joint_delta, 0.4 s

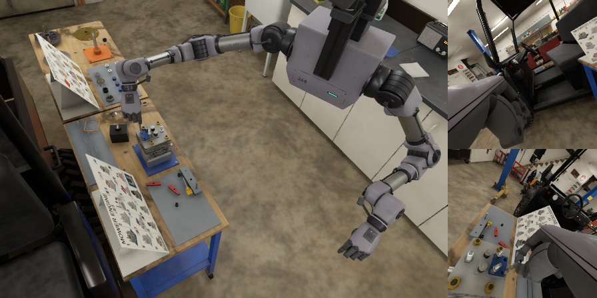R joints 12 62 73 93 -77 -66, 444 -594 253, 0 0 -100, 67 74 0, 0, tips 15 39 124, 21 57 125, 5 44 67, -12 41 59, -27 39 53. L joints -25 41 123 23 -36 23, 435 359 236, 32 -14 -94, -94 9 -34, 0, tips 21 -44 80, 20 -47 125, 5 -44 74, -11 -40 66, -27 -37 60. Torso joints 636. Base. Camera 1035 166 1256, -55 -30 -78, -57 81 9

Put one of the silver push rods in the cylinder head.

R510492471516496475500t501505499i500495498m500500500r500500500l500500500 Lt500499500i500500500m500500500r500500500l500500500 B500500500
